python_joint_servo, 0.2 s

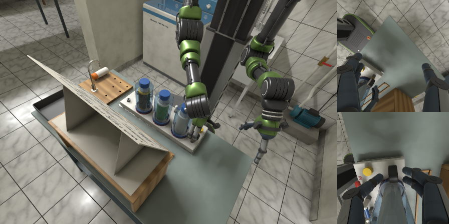R joints -42 35 45 28 -107 40, 441 181 116, 2 9 -100, 100 3 2, 41, tips 0 -30 145, 12 29 146, -12 29 146. L joints 24 -13 122 -10 -71 -164, 400 383 208, 0 0 -100, 77 64 0, 126, tips 0 75 145, 12 -73 147, -12 -73 147. Torso joints 786. Base. Camera 907 275 750, -57 -32 -76, -60 79 12
right.servo_j([-0.732, 0.602, 0.784, 0.497, -1.860, 0.698])
right.gripper.move(0.041)
right.move_thumb(0.000, -0.030, 0.145)
right.move_index(0.012, 0.029, 0.146)
right.move_middle(-0.012, 0.029, 0.146)
left.servo_j([0.417, -0.226, 2.137, -0.183, -1.237, -2.869])
left.gripper.move(0.126)
left.move_thumb(0.000, 0.075, 0.145)
left.move_index(0.012, -0.073, 0.147)
left.move_middle(-0.012, -0.073, 0.147)
torso.move(0.786)
base.move(0.000, 0.000, 0.000)

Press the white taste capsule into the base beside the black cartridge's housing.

right.servo_j([-0.732, 0.589, 0.835, 0.503, -1.893, 0.717])
left.move_thumb(0.000, 0.074, 0.145)
